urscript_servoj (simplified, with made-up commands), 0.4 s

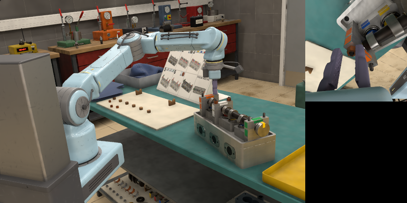R joints 1 74 -90 91 39 109 128, 475 -373 165, 1 0 -100, -97 -25 0, 23. Torso joints 502. Base. Camera -688 -627 535, 87 39 -32, 38 -92 -9
servoj([0.0213, 1.2911, -1.5780, 1.5849, 0.6812, 1.9103, 2.2347])
rq_move(172)
set_torso([0.502])
set_base([0.000, 0.000, 0.0000])

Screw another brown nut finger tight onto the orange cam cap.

servoj([0.0356, 1.2432, -1.5290, 1.5763, 0.6634, 1.8503, 2.0722])
set_base([0.000, 0.000, 0.0004])
